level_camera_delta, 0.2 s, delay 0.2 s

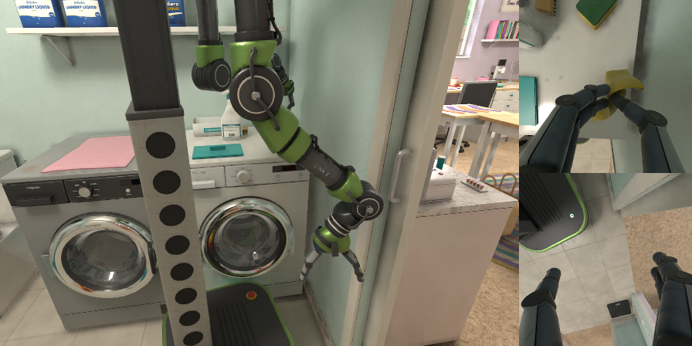R 180 551 564, 8 100 0, 100 -8 -2, 126, tips 0 -75 146, 12 74 147, -12 74 147. L 104 273 1323, -4 96 28, 99 0 14, 0, tips 0 13 145, 12 -2 146, -12 -1 146. Base. Camera 1282, -1 41 91, 100 2 0

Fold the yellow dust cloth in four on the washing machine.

Ri500500500m500500500 L497500482501500500500t500493497i500504498m500506498 B500500500
